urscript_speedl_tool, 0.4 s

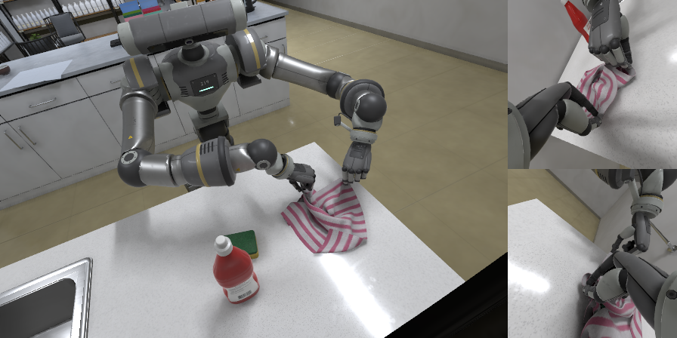R 59 554 485, 3 100 0, 97 -3 23, 0, tips 13 33 103, 14 45 104, 6 38 53, -8 36 47, -18 36 43. L 184 541 483, -1 100 -3, 48 3 88, 0, tips 13 -32 103, 14 -45 103, 6 -38 53, -8 -36 47, -18 -35 43. Camera 1502, -10 68 72, 99 15 0

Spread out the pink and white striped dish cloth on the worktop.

speedl(in_tool([0.020, -0.021, -0.036, 0.00, 0.00, 0.00]), a=5) # right
rq_move(255) # right
set_thumb([0.000, 0.000, 0.000]) # right
set_index([0.000, 0.000, 0.000]) # right
set_middle([0.000, 0.000, 0.000]) # right
set_ring([0.000, 0.000, 0.000]) # right
set_little([0.000, 0.000, 0.000]) # right
speedl(in_tool([0.000, 0.000, 0.000, 0.00, 0.00, 0.00]), a=5) # left
rq_move(255) # left
set_thumb([0.000, 0.000, 0.000]) # left
set_index([0.000, 0.000, 0.000]) # left
set_middle([0.000, 0.000, 0.000]) # left
set_ring([0.000, 0.000, 0.000]) # left
set_little([0.000, 0.000, 0.000]) # left
